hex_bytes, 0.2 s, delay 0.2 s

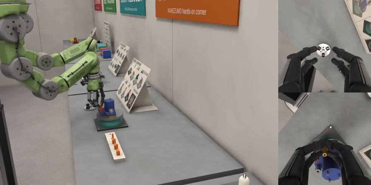R -253 533 1495, 5 100 -2, 42 0 91, 0, tips 18 -7 144, 18 5 143, -18 12 146, -18 -12 146. L -315 486 1785, 0 100 0, 94 0 -35, 39, tips 18 28 147, 18 -27 146, -18 -28 146, -18 28 147. Base. Camera 645, -1 30 95, 100 3 0

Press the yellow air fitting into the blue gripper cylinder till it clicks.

7FE7F9820800800800FFF800800800800800800800800800800800800800800800800800800AF9800800800800800800800800800800800800800800800
